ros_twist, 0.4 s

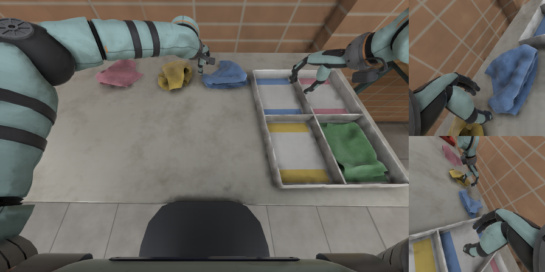R 505 -277 162, 0 0 -100, 86 50 0, 35, tips 12 16 105, 18 63 106, 4 63 105. L 694 2 79, 12 -4 -99, -94 31 -13, 47, tips 13 -9 104, 18 -69 105, 3 -69 105. Base. Head 0 49. Camera 195 -2 446, 46 0 -89, 0 -100 0

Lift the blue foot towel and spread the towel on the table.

right_twist: {linear: {x: -0.001, y: 0.000, z: 0.000}, angular: {x: 0.00, y: 0.00, z: 0.00}}
right_gripper: {position: 0.035}
right_thumb: {thumb_x: 0.000, thumb_y: 0.000, thumb_z: 0.000}
right_index: {index_x: 0.000, index_y: 0.000, index_z: 0.000}
right_middle: {middle_x: 0.000, middle_y: 0.000, middle_z: 0.000}
left_twist: {linear: {x: 0.042, y: -0.010, z: -0.097}, angular: {x: 0.00, y: 0.00, z: 0.01}}
left_gripper: {position: 0.048}
left_thumb: {thumb_x: 0.000, thumb_y: 0.000, thumb_z: 0.000}
left_index: {index_x: 0.000, index_y: 0.000, index_z: 0.000}
left_middle: {middle_x: 0.000, middle_y: 0.000, middle_z: 0.000}
cmd_vel: {linear: {x: 0.000, y: 0.000}, angular: {z: 0.000}}
head: {pan: 0.00, tilt: 0.00}
